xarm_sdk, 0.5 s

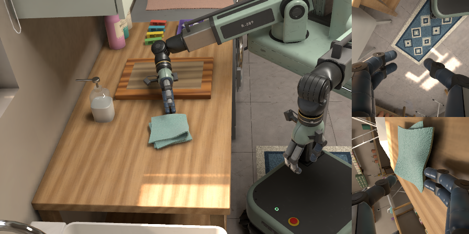R 566 -283 57, 47 76 -45, -24 -38 -89, 47, tips 0 -33 145, 12 31 146, -12 31 146. L 545 292 167, 0 0 -100, -99 17 0, 44, tips 0 31 145, 12 -30 147, -12 -30 146. Camera 1302 800 1051, -45 -64 -62, -77 63 -9
right.set_servo_cartesian([566.5, -283.4, 57.1, -116.8, 0.1, -31.6])
right.set_gripper_position(314)
right.move_thumb(0.0, -32.7, 145.2)
right.move_index(11.5, 30.9, 146.3)
right.move_middle(-11.5, 31.2, 146.4)
left.set_servo_cartesian([544.6, 292.0, 166.7, 179.8, -0.1, -99.9])
left.set_gripper_position(299)
left.move_thumb(0.0, 31.2, 145.1)
left.move_index(11.5, -30.0, 146.7)
left.move_middle(-11.5, -30.3, 146.5)

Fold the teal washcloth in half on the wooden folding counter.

right.set_servo_cartesian([559.1, -296.2, 61.2, -116.8, 0.2, -31.6])
right.set_gripper_position(316)
right.move_thumb(0.0, -32.6, 145.3)
right.move_index(11.5, 30.9, 146.1)
right.move_middle(-11.5, 30.8, 146.4)
left.set_gripper_position(298)
left.move_thumb(0.0, 31.4, 145.2)
left.move_index(11.5, -30.7, 146.4)
left.move_middle(-11.5, -30.8, 146.3)
